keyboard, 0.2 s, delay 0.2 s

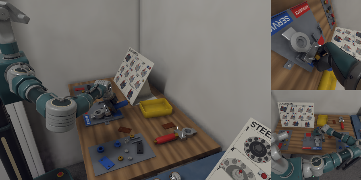R -126 616 930, 44 90 0, -34 17 93, 0, tips 15 37 121, 23 48 122, 4 47 121, -10 44 57, -22 41 51. Base. Camera 1530, 0 46 89, 100 1 0

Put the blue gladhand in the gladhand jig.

> f3
